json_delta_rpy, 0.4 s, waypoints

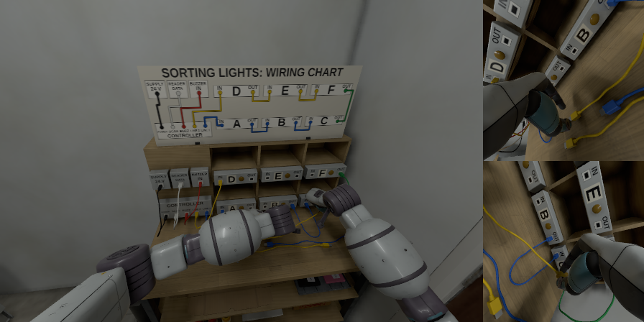R 748 -359 127, 28 -49 -82, 90 43 4, 3, tips 21 40 153, 24 72 155, 9 56 79. L 679 -28 49, -4 43 -90, -98 -19 -5, 14, tips 21 -34 153, 23 -82 155, 9 -55 93. Base. Head 0 29. Camera 156 0 695, 88 0 -48, 0 -100 0

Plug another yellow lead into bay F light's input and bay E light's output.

{"right": {"position": {"x": 0.0, "y": -0.1, "z": 0.0}, "grip": 0.00, "thumb": {"thumb_x": 1.2, "thumb_y": 5.8, "thumb_z": -1.3}, "index": {"index_x": 0.7, "index_y": -5.5, "index_z": -1.6}, "middle": {"middle_x": 0.0, "middle_y": 0.0, "middle_z": 0.1}}, "left": {"position": {"x": -1.2, "y": -7.5, "z": -23.7}, "rotation": {"roll": -0.2, "pitch": 0.0, "yaw": -3.0}, "grip": 0.12, "thumb": {"thumb_x": 0.1, "thumb_y": 0.2, "thumb_z": 0.0}, "index": {"index_x": -0.4, "index_y": -0.3, "index_z": 0.0}, "middle": {"middle_x": 0.0, "middle_y": 0.0, "middle_z": 0.1}}, "base": {"forward": 0.1, "left": 0.0, "turn_left": 0.0}}
